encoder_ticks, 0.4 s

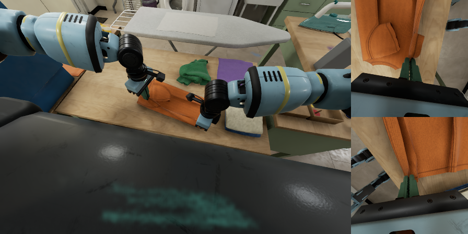R joints 113 22 -110 114 81 -71 18, 389 -62 839, 0 0 -100, 96 -27 0, 3. L joints 125 44 -115 113 91 -71 -38, 453 206 896, 0 0 -100, -96 27 0, 4. Torso joints 432. Base. Head 11 63. Camera 162 13 1321, 45 9 -89, 20 -98 0
3333,2303,791,3339,2967,1238,2256,3,3468,2545,741,3333,3078,1237,1617,4,432,0,0,2048,2179,2764

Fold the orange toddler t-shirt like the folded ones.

3330,2306,792,3324,2970,1240,2238,4,3443,2501,758,3239,3094,1236,1568,4,432,0,0,2048,2181,2764
